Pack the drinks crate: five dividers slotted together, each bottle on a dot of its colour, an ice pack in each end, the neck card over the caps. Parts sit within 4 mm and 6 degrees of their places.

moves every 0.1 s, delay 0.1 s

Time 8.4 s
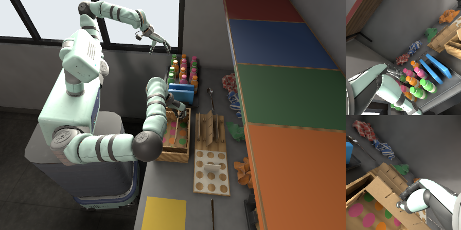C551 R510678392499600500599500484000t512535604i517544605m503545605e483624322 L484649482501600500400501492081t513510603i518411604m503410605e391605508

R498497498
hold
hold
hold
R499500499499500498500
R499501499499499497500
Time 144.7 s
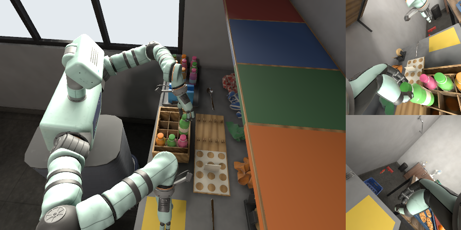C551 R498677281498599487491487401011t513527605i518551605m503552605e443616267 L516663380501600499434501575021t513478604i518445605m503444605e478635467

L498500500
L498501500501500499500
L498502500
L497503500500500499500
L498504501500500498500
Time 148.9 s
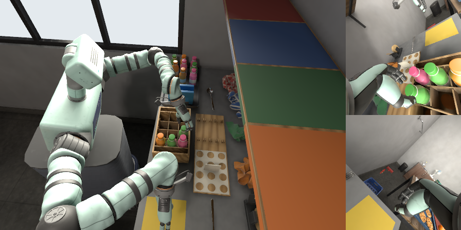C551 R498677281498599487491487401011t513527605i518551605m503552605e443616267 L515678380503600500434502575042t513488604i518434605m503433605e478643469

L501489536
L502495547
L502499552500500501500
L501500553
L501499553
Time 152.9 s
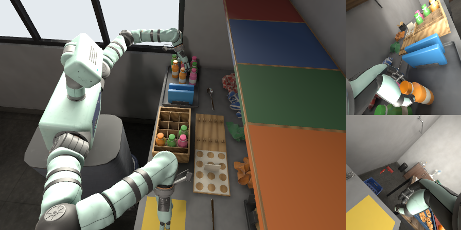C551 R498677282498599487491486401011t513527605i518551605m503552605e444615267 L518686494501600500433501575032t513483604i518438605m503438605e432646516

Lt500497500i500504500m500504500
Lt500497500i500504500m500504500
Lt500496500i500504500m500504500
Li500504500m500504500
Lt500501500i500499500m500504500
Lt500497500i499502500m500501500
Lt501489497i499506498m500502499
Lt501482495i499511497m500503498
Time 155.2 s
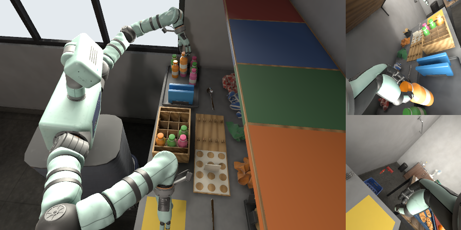C551 R498677282498599486491486401011t513527605i518551605m503552605e444615267 L518654492501600500433501575022t513478604i518444605m503444605e437636512

L492487463
L491495456
L492497451
L492498449
L492498449
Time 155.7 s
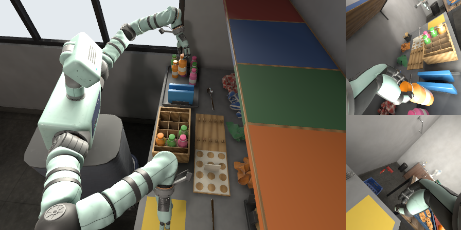C551 R498677282498599486491486401011t513527605i518551605m503552605e444614267 L515650473501600501433500575022t513478604i518444605m503444605e438635511

L492497448
L491497448
L491498448
L492499448
L491499449e522495483
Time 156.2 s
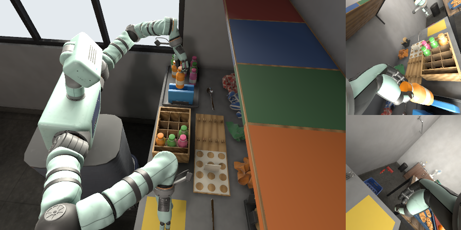C551 R498677281498599487491486401011t513527605i518551605m503552605e444614267 L511650444501600501433500575022t513478604i518444605m503444605e447634506

L489499449
L490498449
L492497450
L493498451
L493498451
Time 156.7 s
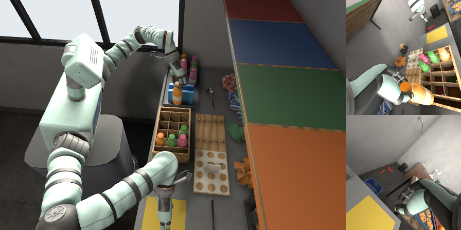C551 R498677281499599487491487401011t513527605i518551605m503552605e443615267 L507650415500600501433500575021t513478604i518444605m503444605e460630494

L492498451
L491499452
L492501456
L494505462499501499500
L496512476
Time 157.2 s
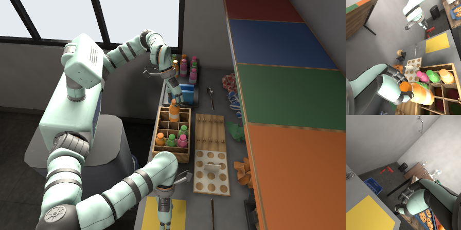C551 R498677281498599487491487401011t513527605i518551605m503552605e443615267 L504650388500600501433500575021t513478604i518444605m503444605e471625475

L498519490
L498522498499500500500
L498521500
L498515501
L498508501
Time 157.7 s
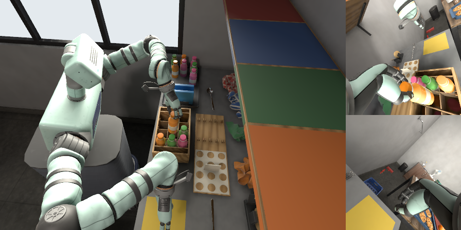C551 R498677281498599487491487401011t513527605i518551605m503552605e443615267 L503661381501600500434501575021t513478604i518444605m503444605e475630470

L498503501
Lt500483495
hold
hold
L499498501
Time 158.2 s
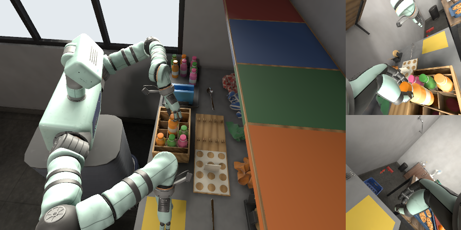C551 R498677281498599487491487401011t513527605i518551605m503552605e443615267 L503664381501600500434501575021t513478604i518444605m503444605e475632471

hold
L499498502
hold
L499498502
hold
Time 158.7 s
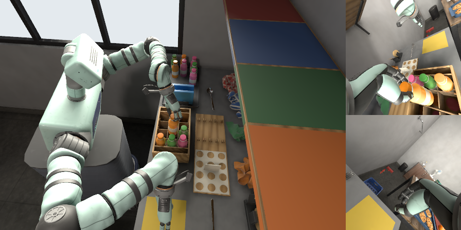C551 R498677281498599487491487401011t513527605i518551605m503552605e443615267 L503664381501600500434501575021t512478604i518444605m503443605e475632471

hold
L498499501
L497500501
L497501500
L497502500500499499500
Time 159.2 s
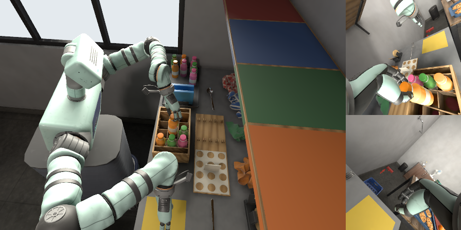C551 R498677281498599487491487401011t513527605i518551605m503552605e443615267 L503664381501600500434501575021t512478604i518444605m503443605e475632471

L497504500
L497506500
L497509501
L498510501
L499512501
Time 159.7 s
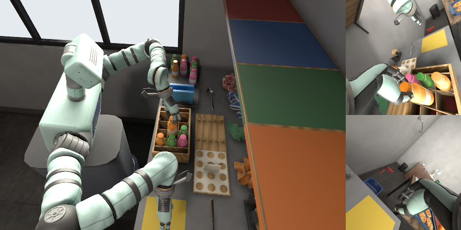C551 R498677281498599487491487401011t513527605i518551605m503552605e443615267 L502668381502600500433501575021t512478604i518444605m503443605e475634471

L499514502
L499515502
L499516501
L499517500
L499516500
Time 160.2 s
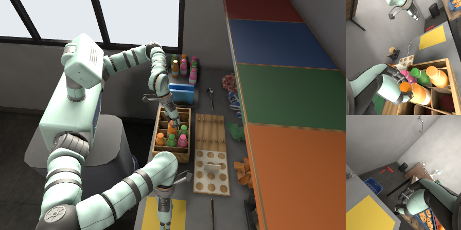C551 R498677281498599487491487401011t513527605i518551605m503552605e443615267 L502678381502600500433501575021t512478604i518445605m503443605e476641472

L499513501
L498509501
L498506501
L499502501
hold
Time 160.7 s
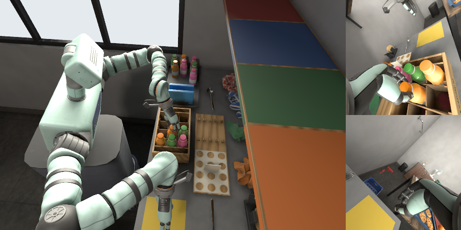C551 R498677281498599487491487401011t513527605i518551605m503552605e443615267 L502685381502600500433501575021t512478604i518445605m503443605e477644472

hold
L499500501t500491498i500505499m501504499
Lt500499500i500501500m500501500
Lt500501500i500499500m500499500
Lt500501500i500498500m500498500
Lt500502500i500498500m500497500
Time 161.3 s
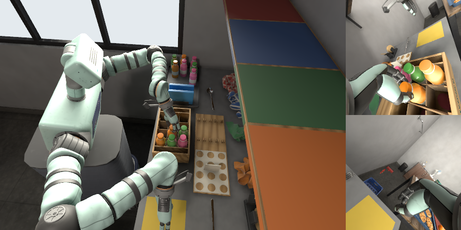C551 R498677281499599487491487401011t513527605i518551605m503552605e444615267 L502685381502600500433501575024t512479604i518444605m503443605e477644472

Lt500502500i500497500m500497500
Lt500509500i500491500m500492500
Lt500508500
Lt500506500
hold
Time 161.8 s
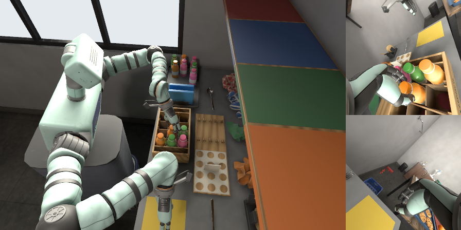C551 R498677281498599487491487401011t513527605i518551605m503552605e443615267 L502685381502600500433501575038t512486605i518436605m503435605e477644472

hold
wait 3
L499493501
L498487501
L499480500
L500476502
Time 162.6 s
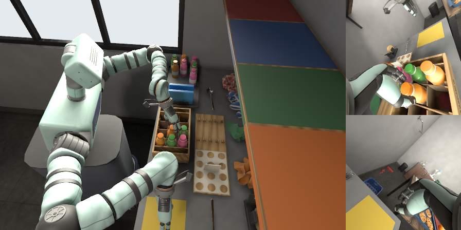C551 R498677281498599487491487401011t513527605i518551605m503552605e443615267 L502683381502600500433501575042t512488604i518433605m503433605e477643472

L502477511
L506483522
L510490536
L513495546
L514497550
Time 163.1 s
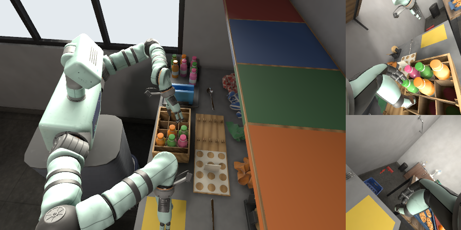C551 R498677281498599487491487401011t513527605i518551605m503552605e444615267 L505673390502600500433502575042t512488604i518433605m503433605e472638480

L514497550
L514497550
L514498549
L515499550
L514499551
